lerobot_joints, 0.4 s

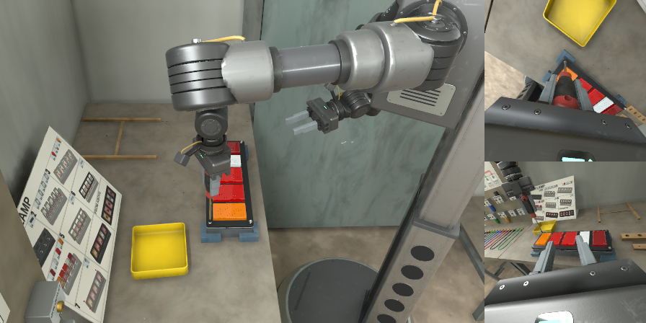R joints 28 29 -119 115 65 -17 18, 333 -15 200, 69 69 -20, 71 -71 0, 41. L joints 91 42 -127 111 -55 -12 -152, 437 315 197, 0 0 -100, 80 -61 0, 32. Torso joints 944. Base. Camera 94 1015 967, 27 -70 -66, -91 -40 6
{"right_j1.pos": 28.4, "right_j2.pos": 29.4, "right_j3.pos": -119.4, "right_j4.pos": 114.5, "right_j5.pos": 64.8, "right_j6.pos": -17.4, "right_j7.pos": 18.1, "right_grip.pos": 37, "left_j1.pos": 90.9, "left_j2.pos": 41.8, "left_j3.pos": -126.7, "left_j4.pos": 111.0, "left_j5.pos": -55.5, "left_j6.pos": -11.5, "left_j7.pos": -151.9, "left_grip.pos": 29, "t1.pos": 944.4, "forward.pos": 0.0, "left.pos": 0.0, "turn_left.pos": 0.0}

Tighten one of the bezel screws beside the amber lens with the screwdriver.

{"right_j1.pos": 28.4, "right_j2.pos": 29.5, "right_j3.pos": -119.4, "right_j4.pos": 114.7, "right_j5.pos": 64.8, "right_j6.pos": -17.4, "right_j7.pos": 17.9, "right_grip.pos": 37, "left_j1.pos": 91.2, "left_j2.pos": 42.4, "left_j3.pos": -125.5, "left_j4.pos": 112.0, "left_j5.pos": -56.9, "left_j6.pos": -11.7, "left_j7.pos": -145.9, "left_grip.pos": 0, "t1.pos": 944.1, "forward.pos": 0.0, "left.pos": 0.0, "turn_left.pos": 0.0}
